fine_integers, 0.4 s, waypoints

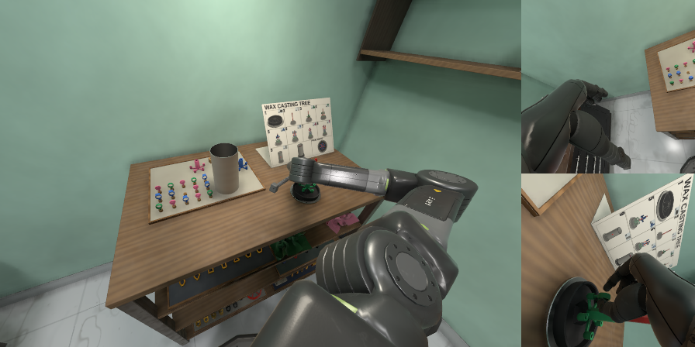R 302 -597 70, -22 -54 -81, 87 -49 10, 5, tips 15 32 124, 15 62 125, 6 43 74, -10 41 64, -21 40 59. L 367 50 510, 0 1 -100, -100 0 0, 96, tips 15 12 123, 21 -106 124, 4 -106 125, -13 -107 122, -28 -104 102. Head -49 37. Camera 95 -68 531, 48 -60 -64, -75 -66 6
30235,-59745,6952,23295,13068,-6694,529,1500,3238,12438,1531,6200,12546,624,4334,7370,-967,4138,6422,-2121,3994,5859,36727,5021,51012,-22189,22229,106,9600,1532,1199,12310,2107,-10568,12423,397,-10621,12529,-1254,-10689,12155,-2814,-10437,10222,-8537,6389

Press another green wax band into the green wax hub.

29985,-59449,7952,23295,13069,-6695,513,1510,3256,12439,1515,6151,12539,617,4338,7436,-967,4040,6550,-2089,3972,5934,36709,5024,51034,-22183,22231,100,9600,1534,1198,12311,2107,-10568,12423,397,-10621,12529,-1254,-10689,12155,-2814,-10437,10222,-8531,6387
